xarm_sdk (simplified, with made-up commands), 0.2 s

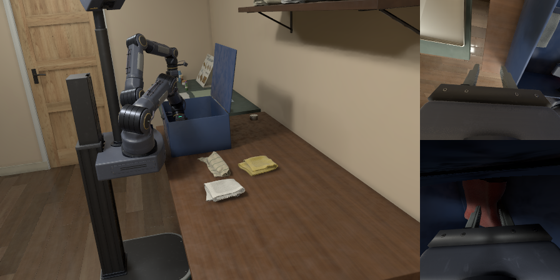R 298 215 41, 1 -59 -81, 0 81 -59, 40. L 325 627 242, 0 0 -100, 8 -100 0, 48. Base. Camera 91 -1748 711, 17 93 -33, 98 -21 -8
right.set_servo_cartesian([297.9, 214.9, 41.1, -143.7, 0.2, -179.6])
right.set_gripper_position(310)
left.set_servo_cartesian([324.9, 627.4, 242.4, 179.9, 0.3, 4.5])
left.set_gripper_position(369)
base.move(0.0, 0.0, 0.0)

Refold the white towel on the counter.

right.set_servo_cartesian([297.9, 218.6, 46.8, -143.8, 0.3, -179.6])
left.set_servo_cartesian([324.8, 627.3, 242.4, 180.0, 0.3, 4.5])
base.move(0.0, 0.1, 0.0)
